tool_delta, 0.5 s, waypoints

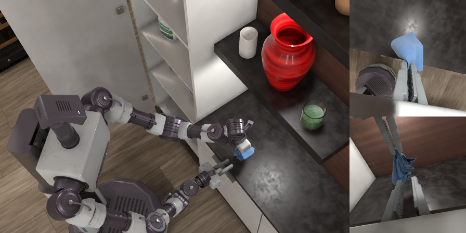R 79 1887 806, 83 11 55, 55 0 -83, 19. L 125 1839 851, 13 99 8, 56 -1 -83, 6. Camera 2037, -8 87 49, 100 9 0

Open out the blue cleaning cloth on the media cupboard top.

R499502542500500500500 L500500500500500500502
